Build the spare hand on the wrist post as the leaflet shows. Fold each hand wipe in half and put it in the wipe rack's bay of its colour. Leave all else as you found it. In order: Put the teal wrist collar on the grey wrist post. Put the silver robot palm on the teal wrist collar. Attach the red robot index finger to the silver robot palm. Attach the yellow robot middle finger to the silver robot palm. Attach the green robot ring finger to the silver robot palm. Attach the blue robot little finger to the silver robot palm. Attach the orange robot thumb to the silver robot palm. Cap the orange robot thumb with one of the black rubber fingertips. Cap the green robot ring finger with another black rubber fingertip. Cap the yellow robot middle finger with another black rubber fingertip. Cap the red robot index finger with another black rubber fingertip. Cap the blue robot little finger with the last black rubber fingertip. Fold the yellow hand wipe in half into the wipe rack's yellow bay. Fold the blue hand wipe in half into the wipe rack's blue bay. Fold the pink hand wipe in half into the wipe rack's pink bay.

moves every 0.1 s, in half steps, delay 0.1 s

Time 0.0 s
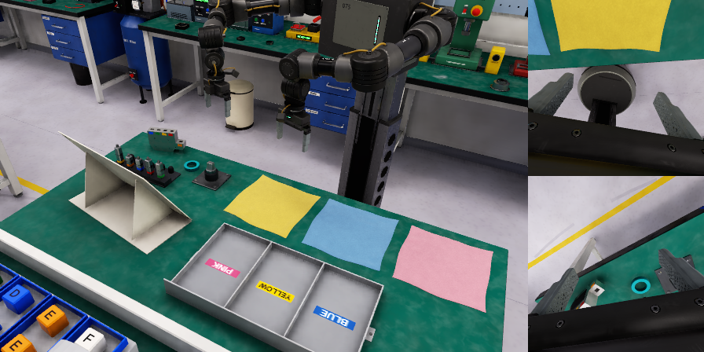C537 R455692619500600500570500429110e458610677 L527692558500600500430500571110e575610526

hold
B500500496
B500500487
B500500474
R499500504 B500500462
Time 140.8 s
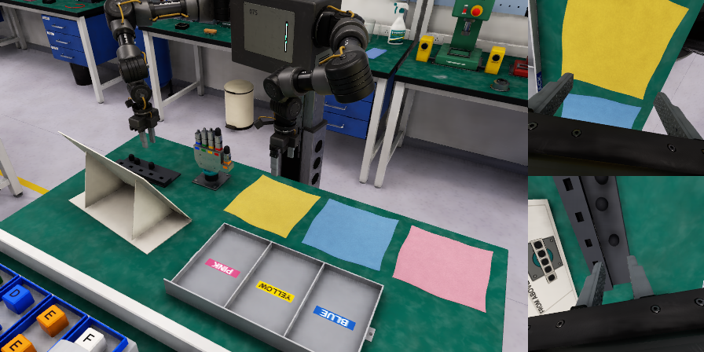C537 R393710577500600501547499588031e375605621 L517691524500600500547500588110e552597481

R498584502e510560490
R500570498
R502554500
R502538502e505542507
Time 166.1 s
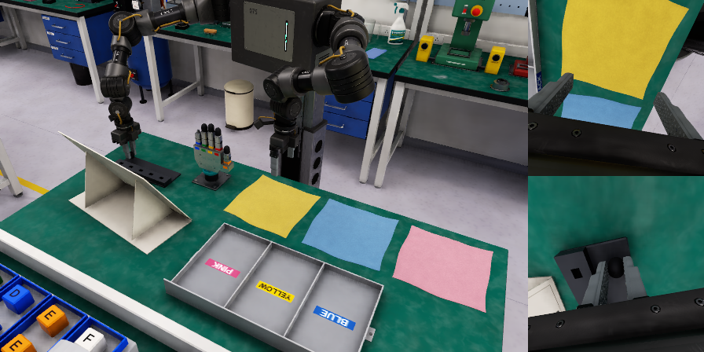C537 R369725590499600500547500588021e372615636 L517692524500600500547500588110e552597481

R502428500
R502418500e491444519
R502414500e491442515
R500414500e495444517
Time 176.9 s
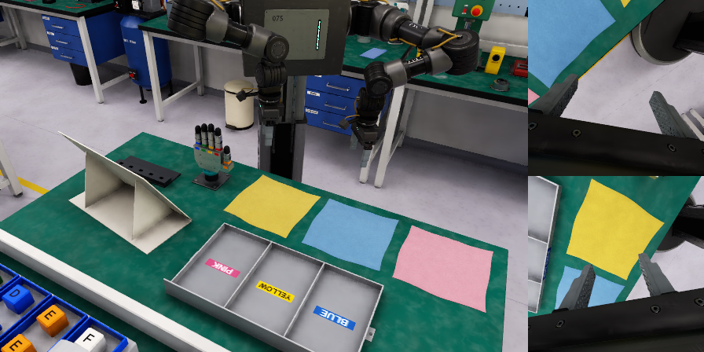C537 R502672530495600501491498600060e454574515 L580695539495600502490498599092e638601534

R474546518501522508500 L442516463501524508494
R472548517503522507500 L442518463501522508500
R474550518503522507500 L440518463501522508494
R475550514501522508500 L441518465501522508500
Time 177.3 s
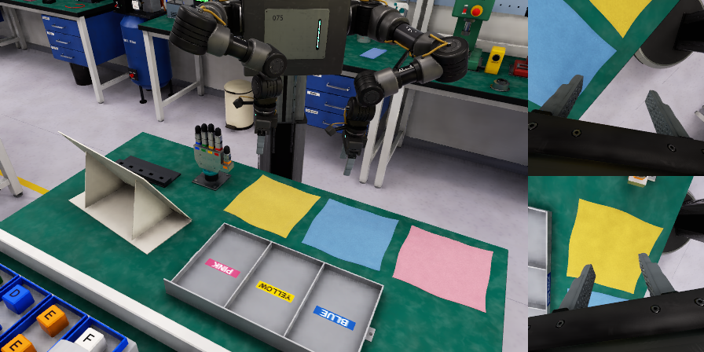C537 R497683534490599504507497600060e455583513 L567699531490599504507497600080e630605531

R479550514501524508500 L442516463501522508494
R481550513501524506500 L444516463501522506500
R486554512501522506500 L442516463501524508494e446508482
R486554508501522508500 L440514463501524508500
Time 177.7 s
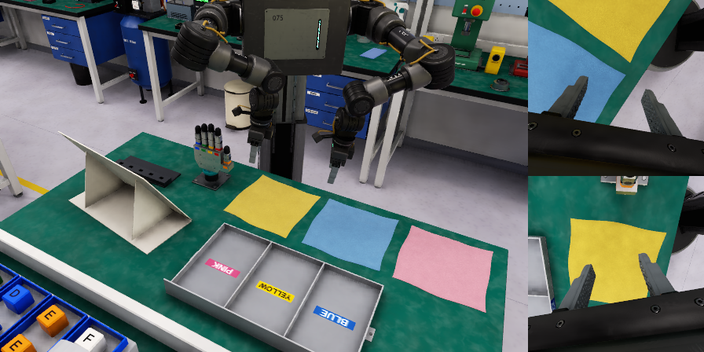C537 R493694536486599507524497597060e456593512 L555703523485599507524497597068e620608527

R491554506501522508500e517544497 L442514463499522508495
R493552505501522508500 L444516463499522508500
R495554505501524506500 L443518465501524508497
R497556504501524506500 L445524470501522506500
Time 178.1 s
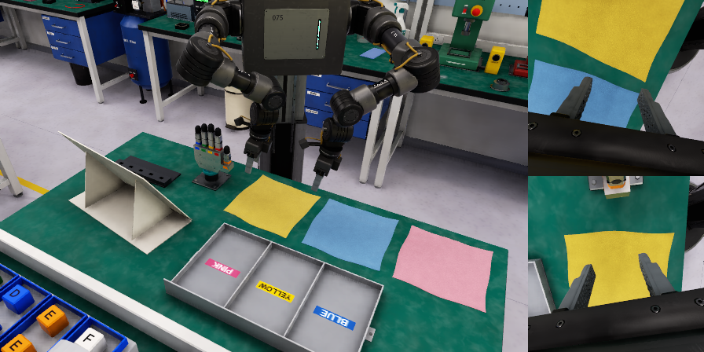C537 R491705537481598510540498592060e458603512 L543706516481598510540498592060e608610524

R498556502501522506500 L446532472501522506500
R497554504501518506500 L453544481501520506500
R497554504501516504500 L463554493499516506500
R497554504 L471562503499508504500
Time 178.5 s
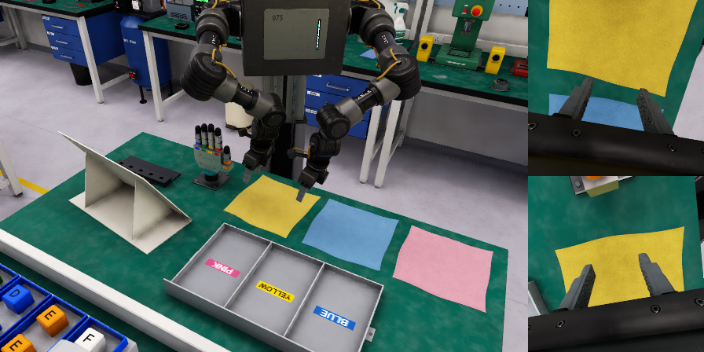C537 R490717538478597514553499585060e460613513 L533715511479597514553499585060e596617524

R497554504e509538506 L478564508
R498550502e511536506 L482560509
R500542500e500542510 L486550508
R500532502e492540511 L489536506
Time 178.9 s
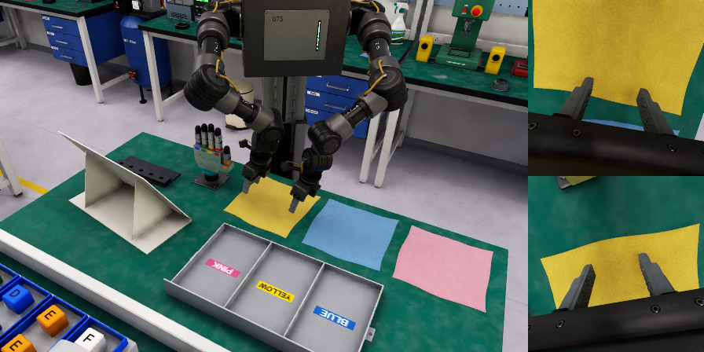C537 R490727538478597514554500584060e461622514 L529727513478597515554499584060e590626526

R498524502e492532509 L493526507
Re495518505 L495514503
R500502500
hold
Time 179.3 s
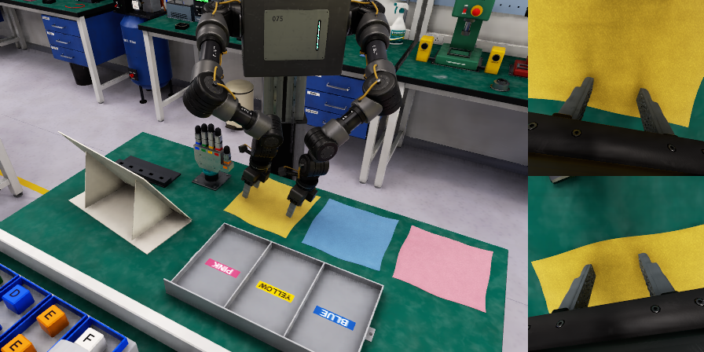C537 R490731538479597514554500584060e459626515 L528731514478597514554500584060e588629527

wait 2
R500500500 L500500500
R500502500 L500502500
R500504500 L500504500
R502506500 L500506500
R502506500 L500506500
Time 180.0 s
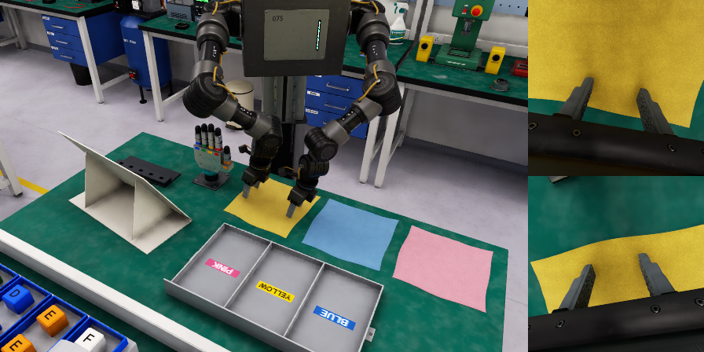C537 R490731538479597514554500584060e459627516 L528732513478597514554500584060e588629527

R500504502 L500506500
R500504502 L500504500
R500504500 L500504500
R500504500500500502492 L500504500500500500492
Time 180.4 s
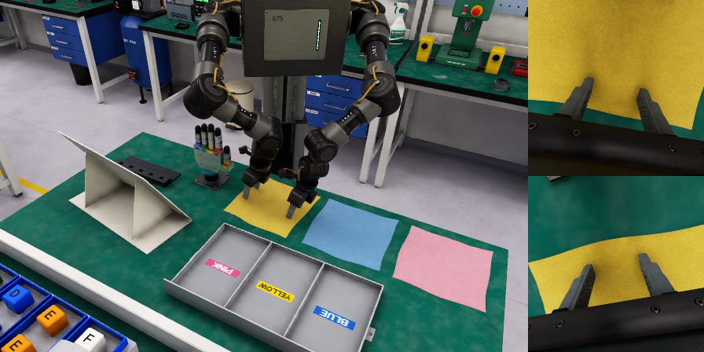C537 R490732539479597514554500584060e460627516 L528733513478597514554500584060e588630527

hold
hold
L502502500
R500502500 L500504502
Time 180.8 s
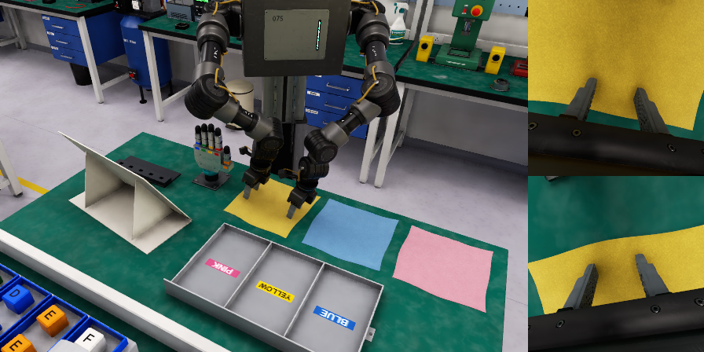C537 R490733539478596514554500584052e460628516 L528733513478597514554500584052e588630527

R500504500
R500504500500500500493 L502504500500500500490
L502506500500500500490
R500502498
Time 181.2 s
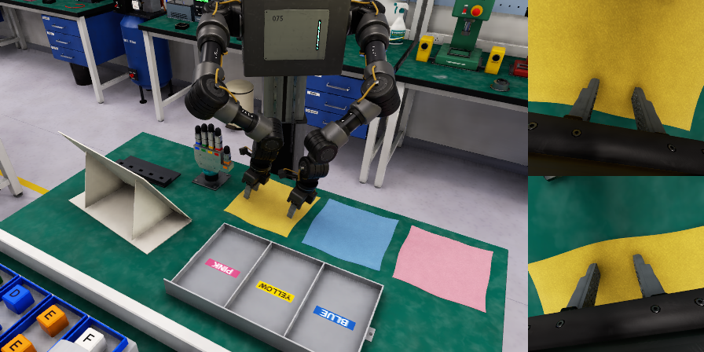C537 R490733539478596514554500584045e460628516 L528733514478597514554500584043e588630527

R500504498
hold
R500504498500500500497
R500504498500500500496 L500506500500500500505
hold
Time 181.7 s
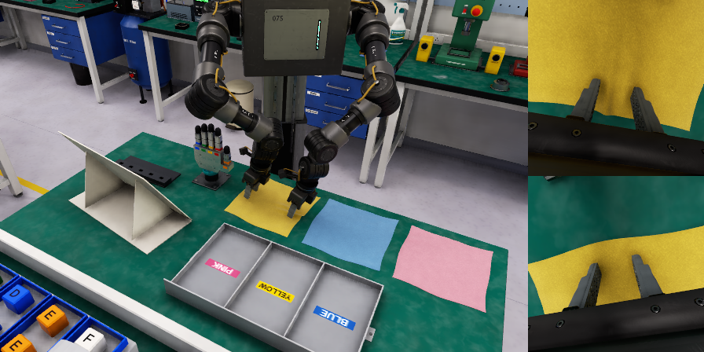C537 R490733539478596514554500584042e460628516 L528733514478597514554500584043e588630527

R500506498500500500494 L500504500500500500493
L502506500500500500490
R500504500
hold
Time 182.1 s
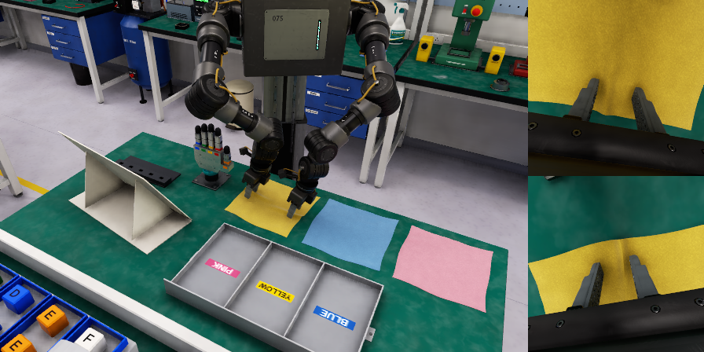C537 R490733539478596514554500584037e460628516 L528733514478597514554500584038e588630527

hold
hold
R498504498500500500492 L500504498500500500490
L500504498500500500490
L500506498
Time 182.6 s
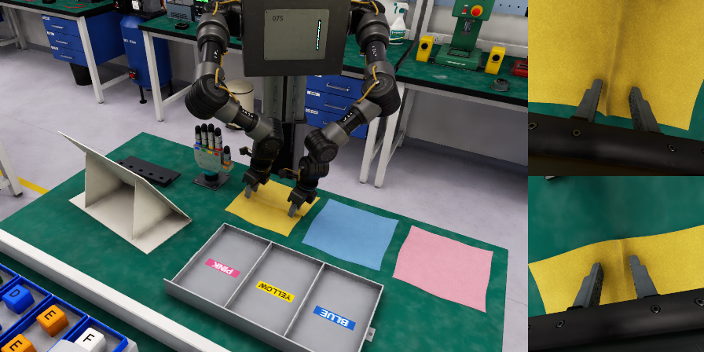C537 R490733539478596514554500584029e460628516 L528733514478597514554500584029e588630527

R500506500 L500506500
R500506500500500500492 L500506500500500500492
R500504500
hold
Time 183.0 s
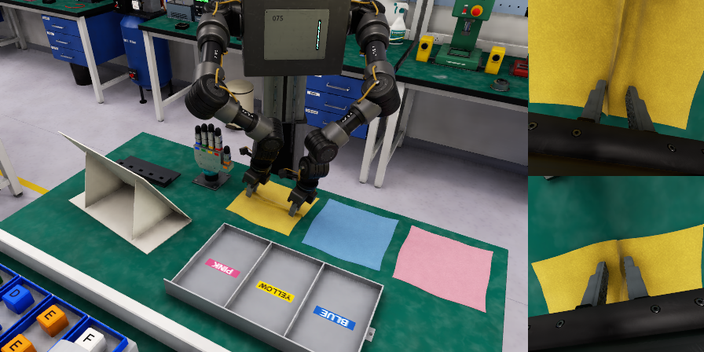C537 R490733539478596514554500584022e460628516 L528733514478597514554500584024e588630527

hold
R498506498500500500490 L500504500500500500492
R498506498500500500490
R498504500 L500506498
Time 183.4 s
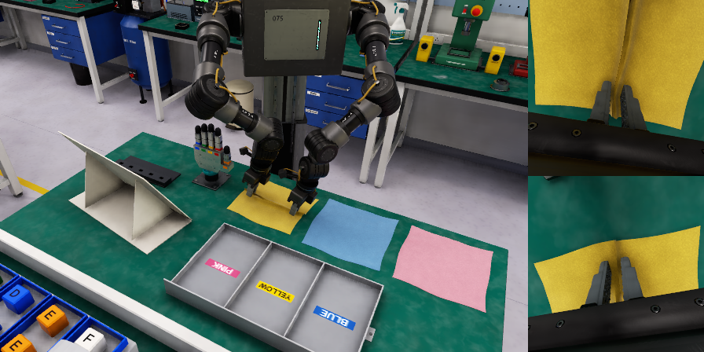C537 R490733539478596514554500584014e460628516 L528733514478597514554500584014e588630527

hold
R498506500500502500495 L500506498500500500494
hold
R498506498500500500500 L500506500
L500506500500500498503
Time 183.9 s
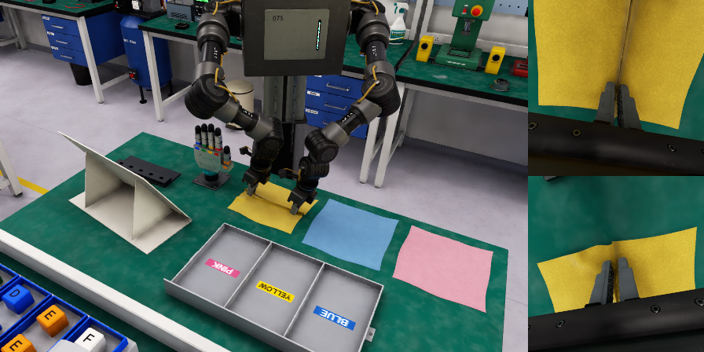C537 R490733539478597514554500584009e460628516 L528733514478596514554500584006e588630527

L500506500500500498495
L500506500500500500500
hold
R498504498
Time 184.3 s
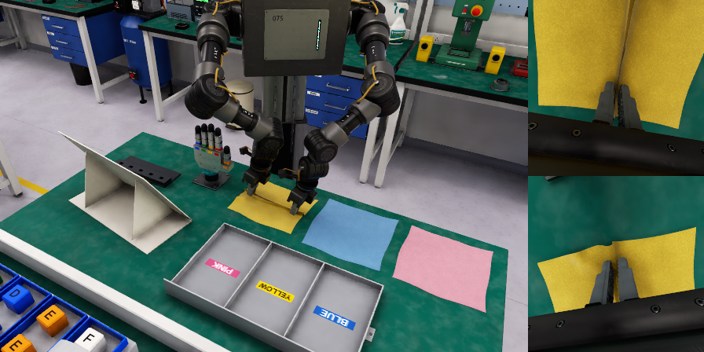C537 R490733539478597514554500584008e460628516 L528733514478597514554500584003e588630527

hold
hold
R498506500
hold
R498504500
hold
hold
R498506500
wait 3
R498504500
hold
hold
R498506500
L500504498
hold
L500506498
R498504500
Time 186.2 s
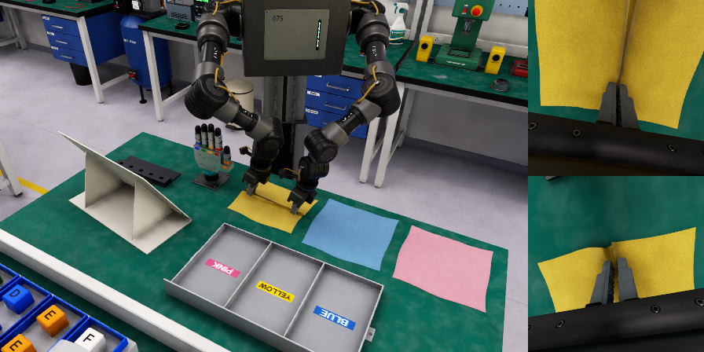C537 R490733539478597514554500584008e460628516 L528733514478597514554500584003e588630527

hold
hold
R498506500
hold
hold
hold
hold
R498504500
hold
hold
R498506500
hold
hold
hold
hold
hold
R498504500
hold
hold
R498506500
hold
hold
hold
hold
R498504500
hold
R498506498
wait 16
R500500498
hold
R498502498500500500495
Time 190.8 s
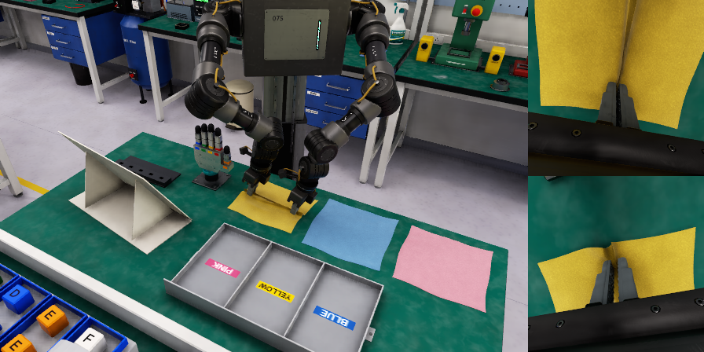C537 R490732539478597514554500584007e460628516 L528733514478597514554500584003e588630527

hold
hold
R502504502
hold
R502504502502500500504
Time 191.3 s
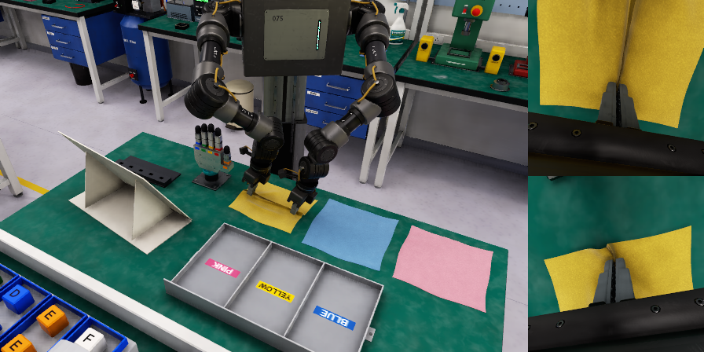C537 R490732538478597514554501584002e460628516 L528733514478597514554500584003e588630527

hold
hold
R500502500500500498495
hold
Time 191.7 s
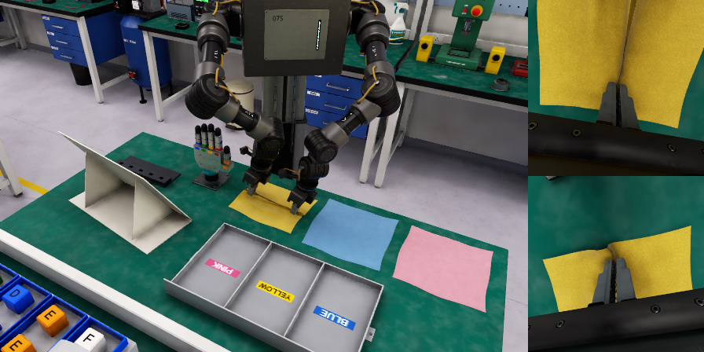C537 R490732538478596514554500584004e460628516 L528733514478597514554500584003e588630527

hold
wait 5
R500498502 L500498498
R500492502 L502488498
R498478500 L502476498
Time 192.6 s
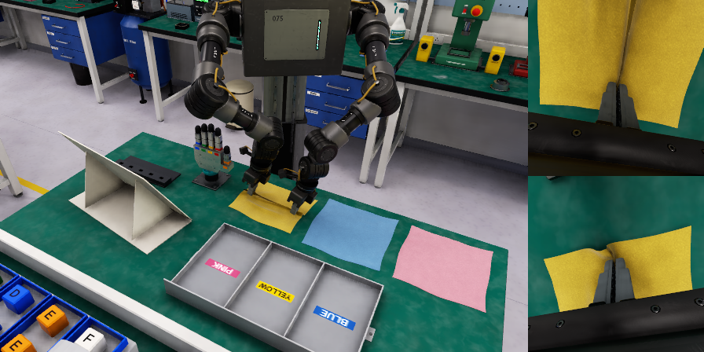C537 R490732538478597514554500584002e460627516 L528733514478597514554500584003e588630527

R500466502 L502464500
R500456502 L502456500
R500452502 L502452500
R498450500 L502450498
